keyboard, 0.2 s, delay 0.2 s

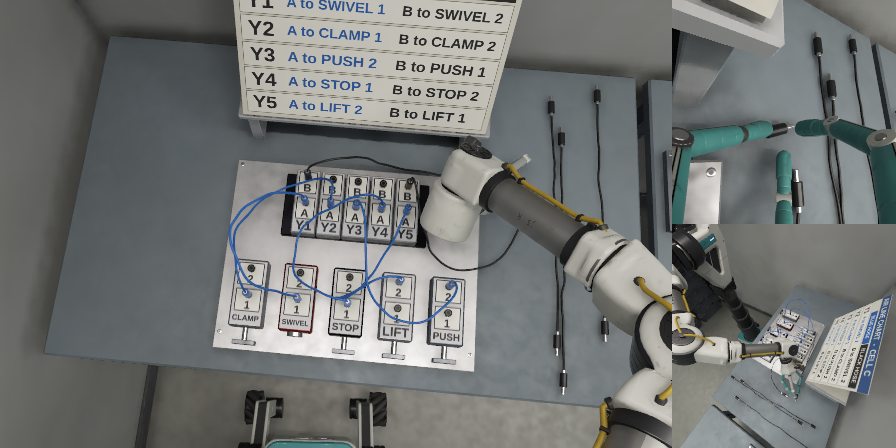R 322 1051 370, 53 70 47, 81 -26 -53, 26, tips 0 -19 199, 17 9 200, -17 9 200. Base. Camera 1083, -1 97 24, 100 1 0

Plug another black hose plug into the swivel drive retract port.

> d3 f6 w4 i1 l2
